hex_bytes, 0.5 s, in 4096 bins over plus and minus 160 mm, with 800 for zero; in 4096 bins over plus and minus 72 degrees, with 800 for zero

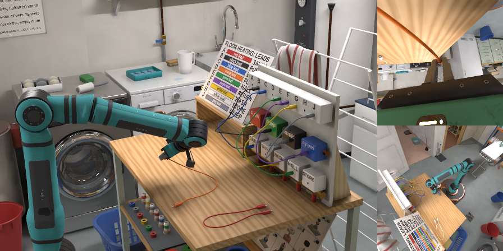R -130 841 1815, -56 62 54, -66 6 -75, 13. Camera 932, -2 37 93, 100 4 0

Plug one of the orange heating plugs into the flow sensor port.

5A65D86AAB3D9BA8F8FFF
